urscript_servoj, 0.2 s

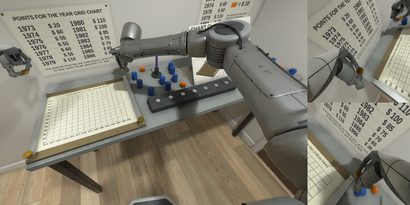R joints 92 26 -89 76 69 -49 52, 776 84 858, 0 0 -100, 87 49 0, 10, tips 17 32 121, 19 68 123, 7 48 68, -11 47 60. L joints 87 90 -89 99 97 -44 13, 675 486 938, -1 0 -100, -96 27 1, 9, tips 17 -33 122, 18 -69 124, 7 -48 68, -11 -47 60. Torso joints 577. Base. Camera 135 -7 1274, 67 -8 -74, -12 -99 0
servoj([1.6074, 0.4512, -1.5460, 1.3284, 1.2074, -0.8560, 0.8997]) # right
rq_move(231) # right
set_thumb([0.017, 0.032, 0.121]) # right
set_index([0.019, 0.068, 0.123]) # right
set_middle([0.007, 0.048, 0.068]) # right
set_ring([-0.011, 0.047, 0.060]) # right
servoj([1.5208, 1.5766, -1.5615, 1.7299, 1.6847, -0.7733, 0.2231]) # left
rq_move(232) # left
set_thumb([0.017, -0.033, 0.122]) # left
set_index([0.018, -0.069, 0.124]) # left
set_middle([0.007, -0.048, 0.068]) # left
set_ring([-0.011, -0.047, 0.060]) # left
set_torso([0.577])
set_base([0.000, 0.000, 0.0000])

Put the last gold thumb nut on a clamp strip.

servoj([1.6072, 0.4518, -1.5460, 1.3295, 1.2064, -0.8557, 0.9007]) # right
rq_move(255) # right
set_thumb([0.018, 0.042, 0.118]) # right
set_index([0.020, 0.058, 0.119]) # right
set_middle([0.007, 0.048, 0.069]) # right
set_ring([-0.011, 0.046, 0.060]) # right
servoj([1.4303, 1.5595, -1.5833, 1.7506, 1.6058, -0.6619, 0.2650]) # left
rq_move(255) # left
set_thumb([0.018, -0.045, 0.119]) # left
set_index([0.020, -0.057, 0.119]) # left
set_base([0.000, 0.000, 0.0006])
